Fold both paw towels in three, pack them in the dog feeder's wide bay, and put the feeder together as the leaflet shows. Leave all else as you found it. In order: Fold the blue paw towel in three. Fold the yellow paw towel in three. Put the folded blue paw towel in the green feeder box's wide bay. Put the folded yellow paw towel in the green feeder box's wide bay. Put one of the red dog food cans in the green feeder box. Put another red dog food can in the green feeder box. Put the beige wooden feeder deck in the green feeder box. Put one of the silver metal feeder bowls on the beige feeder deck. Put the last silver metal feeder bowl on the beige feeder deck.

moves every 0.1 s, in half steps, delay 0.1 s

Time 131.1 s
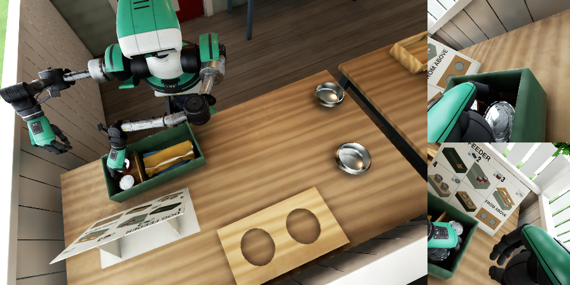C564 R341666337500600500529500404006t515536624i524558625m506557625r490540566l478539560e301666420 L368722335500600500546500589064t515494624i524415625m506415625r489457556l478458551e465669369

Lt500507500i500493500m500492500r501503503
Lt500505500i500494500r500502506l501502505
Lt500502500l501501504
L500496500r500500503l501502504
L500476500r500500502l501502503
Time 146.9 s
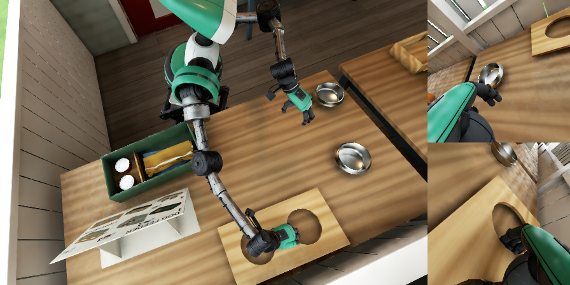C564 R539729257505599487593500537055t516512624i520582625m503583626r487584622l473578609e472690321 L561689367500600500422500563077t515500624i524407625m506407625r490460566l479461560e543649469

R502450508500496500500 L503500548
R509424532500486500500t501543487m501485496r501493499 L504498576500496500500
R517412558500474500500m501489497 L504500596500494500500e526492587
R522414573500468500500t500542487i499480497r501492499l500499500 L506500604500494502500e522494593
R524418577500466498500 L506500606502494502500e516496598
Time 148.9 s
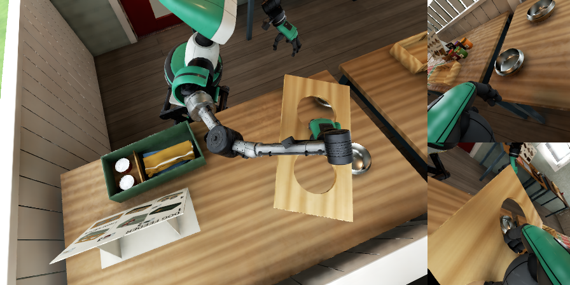C564 R562656325513599498513501599049t514513624i521577624m504578625r487585621l473578609e492649328 L567691467500600501411500546077t515500624i524407625m506407625r490460566l479461560e520661561

L504498598500494500500
L502500580
L505500558502498500500
L503500532500498500500
hold
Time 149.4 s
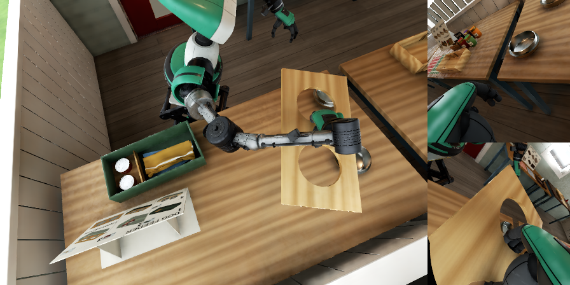C564 R562654327513599498510500599049t514513624i521577624m504578625r487585621l473578609e492647329 L568691488500600500409500543077t515500624i524407625m506407625r490460566l479461560e503666570

hold
hold
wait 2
L500500502
R498494504
hold
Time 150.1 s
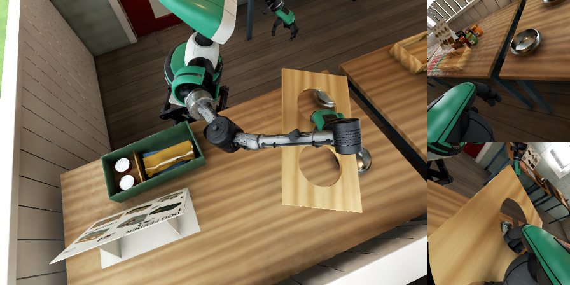C564 R562654327513599498510500599049t514513624i521577624m504578625r487585621l473578609e492647329 L569691489500600500409500542077t515500624i524407625m506407625r490460566l479461560e503666570

hold
hold
B500500498
Rt503542487i500482497r502491500l499499500 B498500492
L498498502 B496500483
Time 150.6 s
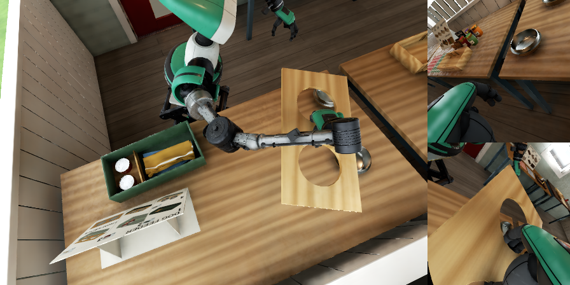C564 R561653326513599498511500599049t514513624i521577624m504578625r487585621l473578609e490647328 L569691488500600500410500543077t515500624i524407625m506407625r490460566l479461560e504666569

B494500473
R496496500500500498500 B493501464
B491501456
B489501448
Rl501500500 B487501441
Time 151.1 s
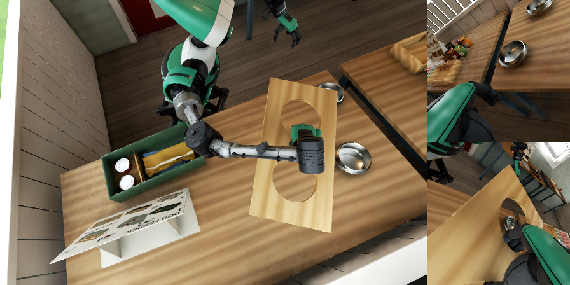C564 R538654313513599496525501597049t515513624i521577624m504578625r488585622l472577609e468647325 L569691472500600500417500555077t515500624i524407625m506407625r490460566l479461560e516666562

B486502434
B485502429
B484502424
B483502421
B483502418
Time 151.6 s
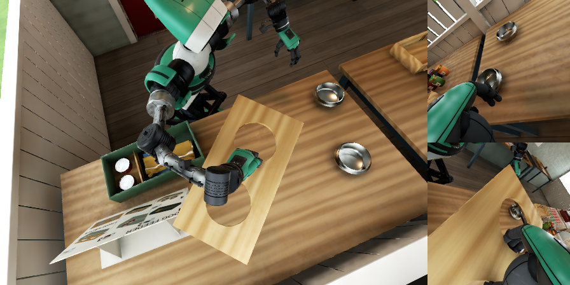C564 R496654298512599493547500588049t515513624i521577624m505578625r489585622l472578609e436647326 L564691446500600500432500574077t515500624i524407625m506407625r490460566l479461560e532666548

B482502417
B482502418
B483502419
B484502421
B484502424
